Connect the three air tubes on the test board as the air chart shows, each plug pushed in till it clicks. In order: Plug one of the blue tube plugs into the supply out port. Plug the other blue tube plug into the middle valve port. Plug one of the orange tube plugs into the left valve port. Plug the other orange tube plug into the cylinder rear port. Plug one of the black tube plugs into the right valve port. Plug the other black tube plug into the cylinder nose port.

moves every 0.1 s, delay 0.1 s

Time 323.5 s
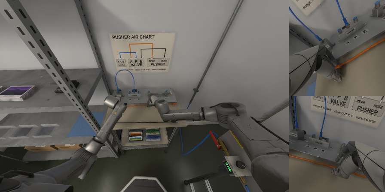C545 R509660388463590523505478597012t515531634i516570635m507547580r489544572e600592311 L448664383498600504513504401001t518462622i519437624m507452572r489455564e426640275 E503544

L500502495t499499500m500500503r500500502
Lt499499500r500500502
Lt499499500
Lt499499500m500500501
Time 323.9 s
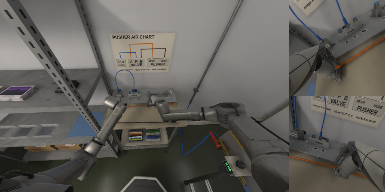C545 R509660388463590523505478597012t515531634i516570635m507547580r489544572e600592311 L448664382498600504513504401001t518462622i519437624m507453575r489456567e426641274 E503544

Lt499499500i500502500m500500501
Lt499499500
L500501498
Lt499499500m500500501r500501501
L500502498t499499499
Lt499499499r500500501
Lt499499499
hold
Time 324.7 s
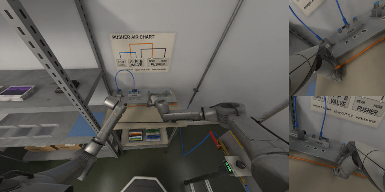C545 R509660388463590523505478597012t515531634i516570635m507547580r489544572e600592311 L448664382498600504513504401001t518462622i519437624m507453576r489456568e426641274 E503544

hold
Lt500497500i501504499
L500501498t500495499i501505498m500500498r500500497
Lt500495499m500500497
Lt499496499m500500497r500500497
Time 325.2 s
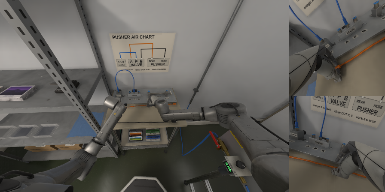C545 R509660388463590523505478597012t515531634i516570635m507547580r489544572e600592311 L448664382498600504513504401000t518462622i519437623m507453576r489456568e426641274 E503544

Lt499496499m500500497r500499497
Lt499496499m500500497
Lt499496499m500499498r500499498
Lt499496499m500499498r500499498
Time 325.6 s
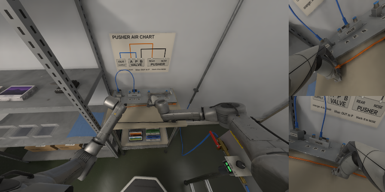C545 R509660388463590523505478597012t515531634i516570635m507547580r489544572e600592311 L448664382498600504513504401000t518461622i519437623m507453572r489455563e426641274 E503544

Lt499496499
Lt499496499
Lt499496499
L500499499t499496499
L500498499t499496499
L500496499t499496498
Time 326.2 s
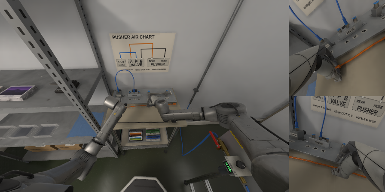C545 R509660388463590523505478597012t515531634i516570635m507547580r489544572e600592311 L448664382498600504513504401001t518462622i519437623m507452570r489454562e426641274 E503544

L500493499501500500500t499496498
L501487499502500500500t499496498i501505498
L501481498503500500500t499496499
L502473498505500500500t499496499
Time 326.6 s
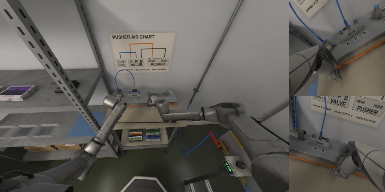C545 R509660388463590523505478597012t515531634i516570635m507547580r489544572e600592310 L449660382498600506513506401001t518462622i519438623m507452570r489454562e426641274 E503544

L504464498507500501500t499495499
L506456498509500501500t499495498
L509451498511501501500t499495498
L511447498513500500500t499495498
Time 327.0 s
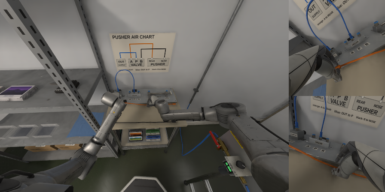C545 R509660388463590523505478597012t515531634i516570635m507547580r489544572e600592310 L450644381497599517512517402001t518462622i519438623m507452570r489454562e426641274 E503544

L514446499515500500500t499495499e504497508
L518446499516500501500t499495499
L521447500516500501500t499495499
L523448501517500501500t499495498e504493515
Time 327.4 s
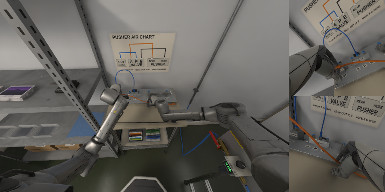C545 R509660388463590523505478597012t515531634i516570635m507547580r489544572e600592311 L457622381496592538512538408001t518462622i519438623m507452570r489454562e428640277 E503544

L524451501517500501500t499495498e495490518
L520458501514500500500t499495498
L512476500508501500500t499496499
Lt499496498
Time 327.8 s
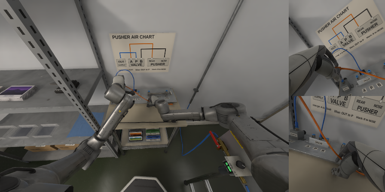C545 R509660388463590523505478597012t515531634i516570635m507547580r489544572e600592310 L465603382495582557512557419000t518461622i519438623m507452570r489454562e429637283 E503544

Lt499496498
Lt499495498
Lt499495499
Rt500501501i500499501 Lt499495499
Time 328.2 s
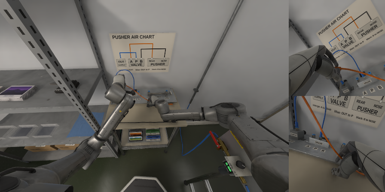C545 R509660388463590523505478597012t515531634i516570635m507547580r489544572e600592311 L466602382495582557511558419000t518461622i519438623m507452570r489454562e429637283 E503544

Rt500504501i500497501 Lt499495499
Ri501496500 Lt499496498
Rt501506500i501493500 Lt499496498
Rt501506500i501494500 Lt499496498
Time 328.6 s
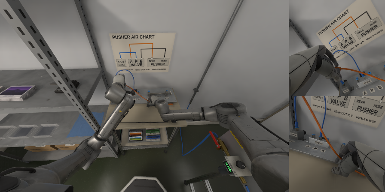C545 R509660388463590523505478597007t516534635i517567636m507547580r489544572e600592310 L466603382495582557511558419000t518461622i519438623m507452570r489454562e429637283 E503544

Rt501506500i500495500 Lt499495498
Rt501505500i500494500 Lt499495498
Rt501505500i500494500 Lt499495498
Rt501505500i501494500 Lt499495498
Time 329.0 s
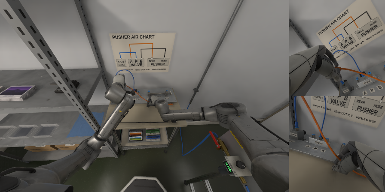C545 R509660388463590523505478597000t517541635i517561636m507547580r489544572e600592310 L466603382495582557511558419000t518461622i519438623m507452570r489454562e429637283 E503544

Rt501505500i501493499 Lt499495499
Rt501506500i501493498 Lt499495499
Rt501505499i501496499 Lt499495498
Rt501509497i501492497m500500498r500500498 Lt499495498
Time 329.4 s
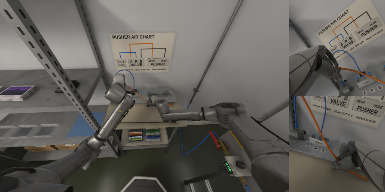C545 R509660388463590523505478597000t517544636i518557636m507547580r489544572e600592310 L466603382495582557511557419000t518461622i519438623m507452570r489454562e429637283 E503544

Rt501513495i502486495m500500496r500500497 Lt499495498
R500497499t502514495i503485495r500500497 Lt499495498
R499492499500500499500t502514495m500500497r500500497 L499500498501500500500t499495498i500504499
R499485499500500498500t501513495m500500497r500500497 L498502498t499496498
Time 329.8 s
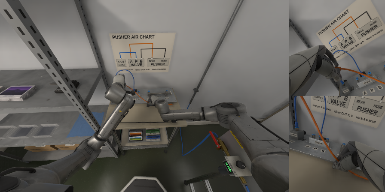C545 R509660388463590523505478597000t518545635i519556636m507547577r489544569e600592310 L466603382495582557511558419000t518461622i519438623m507452570r489454562e429637283 E503544

R498479500500500498500t502514495i501485494m500500497r500500497 L497504498502500500500t499496498
R497473501500500497500t502515495m500500497r500500497e499478510 L496505498t499496498
R496467501500500496500t502516495m500500497r500501497 L495506498502500500500t499498499i501503498m500500501r500500501
R495463501500500496500t502517495m500500497r500501497e497468513 L495507498503500500500t499498499m500500502r500501502
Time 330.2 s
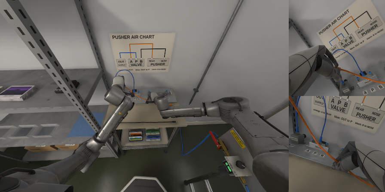C545 R508652388465591523505477597000t517544635i520554635m507547573r489544565e600586313 L465604382495581559511559420000t518461622i519438624m507452570r489454562e428638281 E503544

R495459502500500495500t502516495m500500497r500501497 L494508497503500500500t499498500m500500503r500501503
R496455503501500495500t502515495m500500497 L494508497503500500500t499497499i500502499
R495453502500500495500t501515495m500501498r500501498e495461512 L494509497503500500500t500499500e492505490
R495452502500500494500t501515495m500501498 L494509497503500500500t500501501i499498502m500501504r500501504
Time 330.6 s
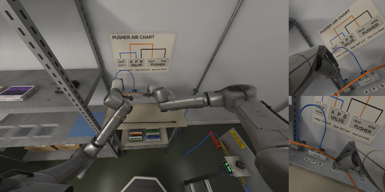C545 R506634389472593524503476597000t518545635i519556636m507547569r489545561e600573318 L462609381495578562511563423000t518459621i520441622m507452572r489455565e426640276 E503544

R502515498500500502500t501515495m500501499r500502499 L502496499499500500500t500498501i500501501m500501508r500502507
R504534496500500504500t501515495 Lt500497501i500503501r500501506
R505523497t501515495 L505495501t501495500i501505500
Rt501515495 Lt500499500i500501500
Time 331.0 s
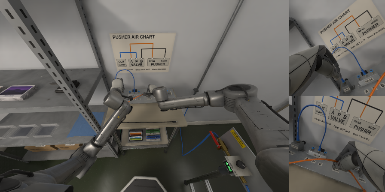C545 R506634390471593524503476597000t518545635i519556636m507548568r489547560e600572318 L462608381495578562511562422000t518457622i519441624m507454580r489457571e425640276 E503544

Rt501515495 Lt500496498i500504498m500500498r500500498
Rt501515495 Lt501495499i501504498m500500497r500500497
R500497499t501515495 Lt501495498i501505498m500500496r500500497
R500492500500500499500t501515495e497491503 Lt501495499i501505498m500500496r500500497
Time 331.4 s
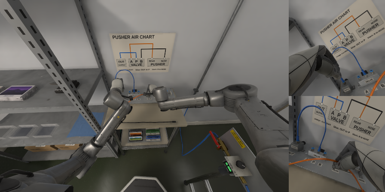C545 R506635389471593524503476597000t518545635i519556636m507548568r489547560e600572318 L462608382495578562511562423000t519455622i520443624m507453578r489456569e425640276 E503544

R499484500500500498500t501515495 Lr500500497
R497475500500500497500t501515495 Lm500500497r500500497
R496469500500500497500t501515495 Lt501495498m500500497r500500497
R495463501501500496500t501515495e493470508 Lm500500497r500499497
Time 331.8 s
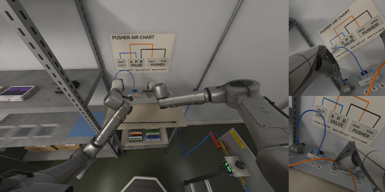C545 R506628390474594524502476597000t518545635i519556636m507548568r489547560e599568319 L462609381495578562511562423000t519455623i520443624m507453574r489456565e425640275 E503544

R496460501501500495500t501515495 Lm500499497
R495456501500500494500t501515495 Lr500499498
R494456501500500495500t501515495e491463506 Lr500499499
R494457501500500495500t501515495 Lr500499499
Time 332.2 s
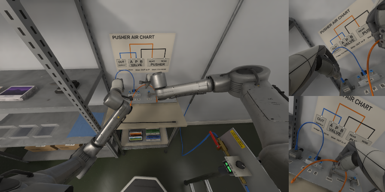C545 R504611391480595524501475597000t518545635i519556636m507548568r489547560e597554322 L462609381495578562511562423000t519455622i520443624m507452570r489455562e425640275 E503544

R496459501500500495500t501515495 Lm500500499
R496463501500500496500t501515495
R497469500500500496500t501515495e491476501
R498476500t501515495
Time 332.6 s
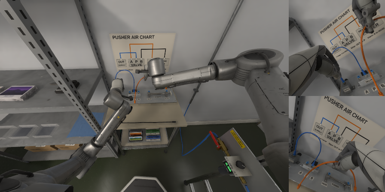C545 R502595392486596525499475597000t518545635i519556636m507548568r489547560e594541323 L462608382495578562511562423000t519455622i520443624m507452569r489454562e425640276 E503544

R499483500500500498500t501515495
Rt501515495
R500497499t501515495
Rt501515495
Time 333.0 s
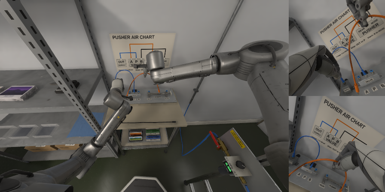C545 R502590392489596524499475597000t518545635i519556636m507548568r489547560e592535323 L462608382495578562511562423000t519455622i520443624m507452569r489454562e425640276 E503544

Rt501515495
Rt501515495
Rt501515495
Rt501515495
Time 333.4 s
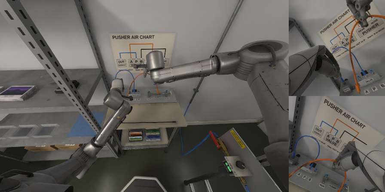C545 R502590392489596524499475597000t518545635i519556636m507548568r489547560e592535323 L462608381495578562511562423000t519455622i520443624m507452569r489454562e425640275 E503544

R499499499t501515495
Rt501515495
Rt501515495
Rt501515495
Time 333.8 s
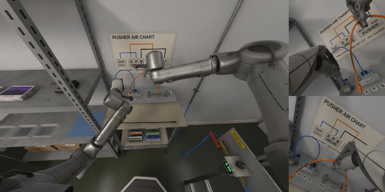C545 R502590392489596524499475597000t518545635i519556636m507548568r489547560e592535323 L462608381495578562511562423000t519455622i520443624m507452569r489454562e425640275 E503544

Rt501515495
Rt501515495
Rt501515495
Rt501515495
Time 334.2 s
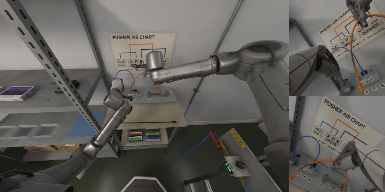C545 R502590392489596524499475597000t518545635i519556636m507548568r489547560e592535323 L462608381495578562511562423000t519455622i520443624m507452569r489454562e425640275 E503544

Rt501515495
Rt501515495
Rt501515495
Rt501515495
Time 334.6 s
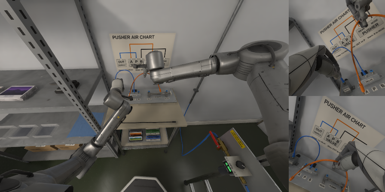C545 R502590392489596524499475597000t518545635i519556636m507548568r489547560e592535323 L462608381495578562511562423000t519455622i520443624m507452569r489454562e425640275 E503544

Rt501515495
Rt501515495
Rt501515495
Rt501515495
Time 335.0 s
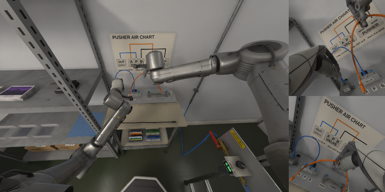C545 R502590392489596524499475597000t518545635i519556636m507548568r489547560e592535323 L462608381495578562511562423000t519455622i520443624m507452569r489454562e425640275 E503544

Rt501515495
Rt501515495
Rt501515495
Rt501515495
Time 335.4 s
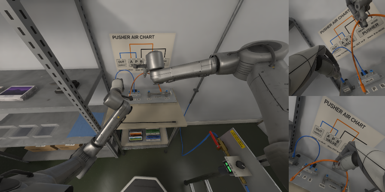C545 R502590392489596524499475597000t518545635i519556636m507548568r489547560e592535323 L462608381495578562511562423000t519455622i520443624m507452569r489454562e425640275 E503544

Rt501515495
Rt501515495
Rt501515495
Rt501515495
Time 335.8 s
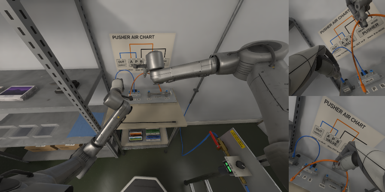C545 R502590392489596524499475597000t518545635i519556636m507548568r489547560e592535323 L462608381495578562511562423000t519455622i520443624m507452569r489454562e425640275 E503544

Rt501515495
Rt501515495
Rt501515495
Rt501515495
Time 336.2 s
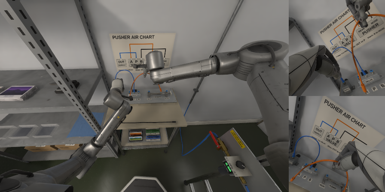C545 R502590392489596524499475597000t518545635i519556636m507548568r489547560e592535323 L462608381495578562511562423000t519455622i520443624m507452569r489454562e425640275 E503544

Rt501515495
Rt501515495
Rt501515495
Rt501515495
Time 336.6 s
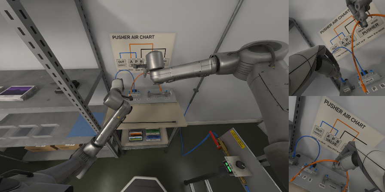C545 R502590392489596524499475597000t518545635i519556636m507548568r489547560e592535323 L462608381495578562511562423000t519455622i520443624m507452569r489454562e425640275 E503544

Rt501515495
Rt501515495
Rt501515495
Rt501515495
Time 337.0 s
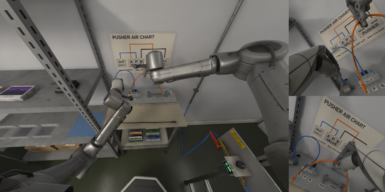C545 R502590392489596524499475597000t518545635i519556636m507548568r489547560e592535323 L462608381495578562511562423000t519455622i520443624m507452569r489454562e425640275 E503544

Rt501515495
Rt501515495
Rt501515495
Rt501515495
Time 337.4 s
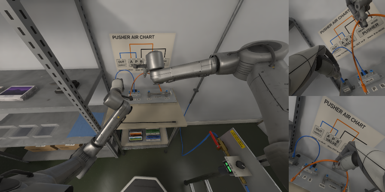C545 R502590392489596524499475597000t518545635i519556636m507548568r489547560e592535323 L462608381495578562511562423000t519455622i520443624m507452569r489454562e425640275 E503544

Rt501515495
Rt501515495
Rt501515495
Rt501515495
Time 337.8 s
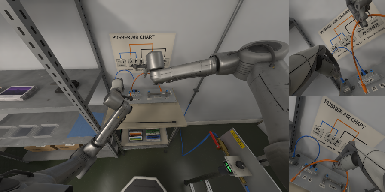C545 R502590392489596524499475597000t518545635i519556636m507548568r489547560e592535323 L462608381495578562511562423000t519455622i520443624m507452569r489454562e425640275 E503544

Rt501515495
Rt501515495
Rt501515495
Rt501515495
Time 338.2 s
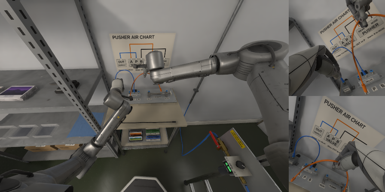C545 R502590392489596524499475597000t518545635i519556636m507548568r489547560e592535323 L462608381495578562511562423000t519455622i520443624m507452569r489454562e425640275 E503544

Rt501515495
Rt501515495
Rt501515495 Lt500496499i500504499
Rt501515495 Lt498504506i498493507m500500502
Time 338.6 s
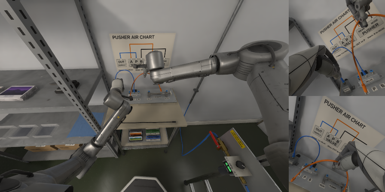C545 R502590392489596524499475597000t518545635i519556636m507548568r489547560e592535323 L462608381495578562511562423000t519455622i520443624m507452569r489454562e425640275 E503544

Rt501515495 Lt494524513i496470513m500502503r500501503
Rt501515495 Lt493538513i496458511m499501508r500501506
Rt501515495 Lt492547504i498461503m499500505r500501506
Rt501515495 Lt495528499i501477498m500499507r500501506
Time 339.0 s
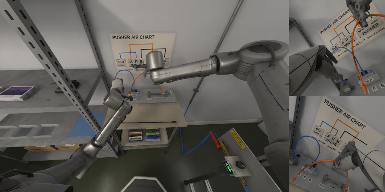C545 R502590392489596524499475597000t518545635i519556636m507548568r489547560e592535323 L462608381495578562511562423038t513484637i515407638m507454575r489455566e425640275 E503544

Rt501515495 Lt497519496i501486497r500501504
Rt501515495 Li501493498m500500503
Rt501515495
Rt501515495 L500500499t500497500i500503500
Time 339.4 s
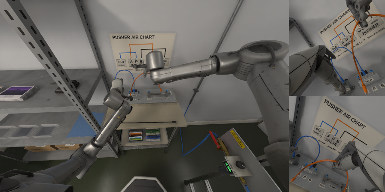C545 R502590392489596524499475597000t518545635i519556636m507548568r489547560e592535323 L462608381495578562511562423072t509509633i516390635m507453580r489457571e425640275 E503544

R500499500500501500500t501515495 L499501499500499498500t501492500i500505500
R499498501500502500500t501515495 L498502499500499497500t502490501i500507500
R499498501500502500500t501515495 L497503499500498497500t502490500i500505499
R498498502500502500500t501515495 L496505500500498496500t502490500
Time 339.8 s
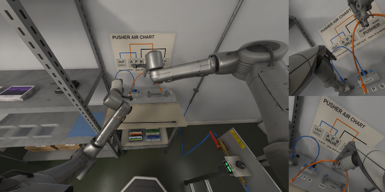C545 R501590393489596524500475597000t518545635i519556636m507548568r489547560e591535323 L462609382496578562513562423060t510502634i516398637m507453580r489457571e425640275 E503544

R498498503501503500500t501515495 L495506500500498495500t502489500i500505499
R498497503501503500500t501515495 L495506500500497494500t502490500i500507499
R498497503500503500500t501515495 L495507501499497494500t502489500i500510500
R498497504500503500500t501515495 L495508502499496493500t502490500i500510500
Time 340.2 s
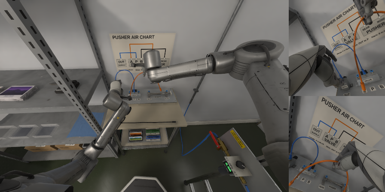C545 R501589394490596525504475597000t518545635i519556636m507548568r489547560e589535324 L460612382500579562521560423041t512488634i516407635m507453580r489457571e427642272 E503544

R497498504500504500500t501515495 L495509502500496492500t502491500i500511500e502501497
R497498505500504500500t501515495 L495509503500496492500t501492500i500511500e495499499
R497497505500504500500t501515495 L495510504500496492500t501493500i500511500e494499500
R497497505501505500500t501515495 L495510504500496491500t501494500i500505500
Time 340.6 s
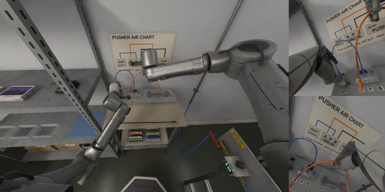C545 R500589397491596525509476597000t518545635i519556636m507548568r489547560e585535325 L458616384505579561531557424025t514478634i516419635m507453580r489457571e427642270 E503544

R498498506501505500500t501515495e488498503 L496510504499495491500t500499500i500505500e504501499
R499498506500504500500t501515495 L498510505499495490500t501498500e499499502
R499498506500504500500t501515495 L499510506500495490500t500499500i500504500e497498503
R499499506500505499500t501515495 L499512506500495490500t500494499i500507498m500500497r500500497e499499503
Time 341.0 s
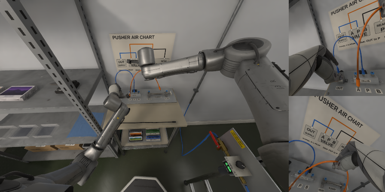C545 R499588400493596526516476596000t518545635i519556636m507548568r489547560e581534326 L456621386513578561545550426017t515473634i517426636m507453580r489457571e427643270 E503544

R499499506500505499500t501515495 L500512506499495490500t500499500i500501500m500500501r500500501e498498504
R500499506501504500500t501515495 L501511507499496491500t500498500i500502500m500500501r500500501e499498505
R499499505501504500500t501515495 L502510508500496491500t500502501i500497501e501498506
R500500505500504500500t501515495 L502511509500495491500e499497507
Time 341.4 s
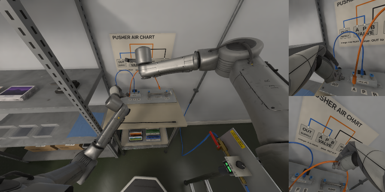C545 R498588403495596527522475594000t518545635i519556636m507548568r489547560e577534327 L456627390520577561557542429013t515470634i517429635m507453580r489457571e427642271 E503544

R500499506500504500500t501515495 L502511509499495491500t500501500e499497508
R499499506500504500500t501515495 L502511510499496491500
R500499505501503500500t501515495 L503510510500496491500e507498507
R501499504501503500500t501515495 L504509509500496492500e503496508
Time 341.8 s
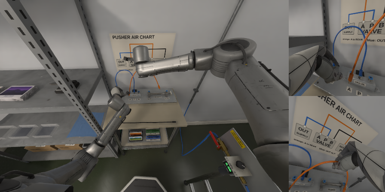C545 R498588406497596526527475593000t518545635i519556636m507548568r489547560e573535328 L457632395526574562566533433015t515471634i517428636m507453580r489457571e427641273 E503544

R501500503500503500500t501515495 L504508509500497493500e501496510
R500500503500503500500t501515495 L504508509499497493500e501496510
R500499503t501515495 L503507508499497494500e501496510
R501499503500502500500t501515495 L503505507500497495500e500495510
